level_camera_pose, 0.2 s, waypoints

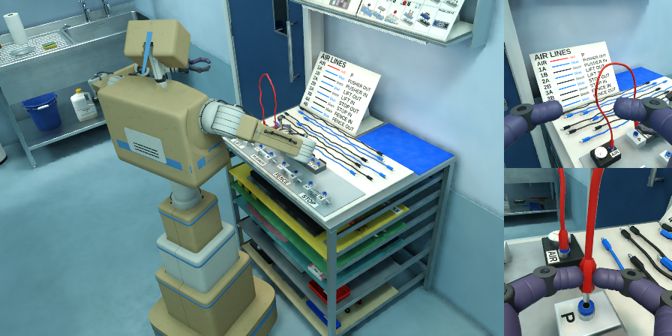R 0 1061 1796, -22 23 95, 98 0 22, 6, tips 0 -12 130, 0 11 130. L -270 780 1925, 99 9 7, 7 0 -100, 41, tips 0 29 130, 0 -28 131. Base. Camera 1157, -6 58 81, 99 10 0
R500765699478523595598500522006t500500500i500500500 L432695731599509507507500400041t500500500i500500500 B500500500

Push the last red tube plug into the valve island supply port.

R500767699478523595598500522000t500512492i500481487
